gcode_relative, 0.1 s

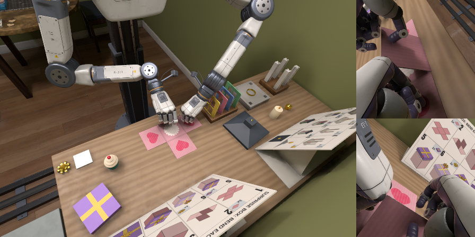R 420 -12 64, 31 0 -95, 95 -2 31, 15, tips 17 26 106, 17 68 108, 6 43 74, -10 40 66, -21 39 60. L 406 88 12, 0 -1 -100, -11 99 -1, 0, tips 21 -44 81, 19 -39 120, 6 -44 74, -10 -40 66, -22 -39 60. Camera 796 -249 687, -48 36 -80, 50 86 8

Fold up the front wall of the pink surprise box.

T1 G91 G1 X6.1 Y0.0 Z-6.0 A0.0 B0.0 C0.0 S14.2
